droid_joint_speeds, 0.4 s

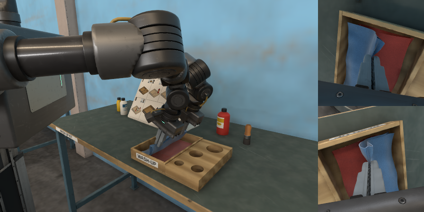R joints 96 -2 -108 83 -56 26 133, 458 77 78, -28 27 -92, -67 63 39, 3. L joints 105 -4 -142 67 -69 44 19, 555 179 77, -29 27 -92, 67 -63 -39, 2. Torso joints 755. Base. Camera 437 -580 401, 3 96 -27, 100 -4 -2

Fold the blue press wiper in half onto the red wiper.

[-0.03, -0.06, -0.14, -0.08, -0.02, -0.16, -0.08, 0.97, -0.15, 0.11, 0.24, -0.05, 0.07, -0.32, 0.05, 0.98, 0.006, 0.000, 0.000, 0.000]
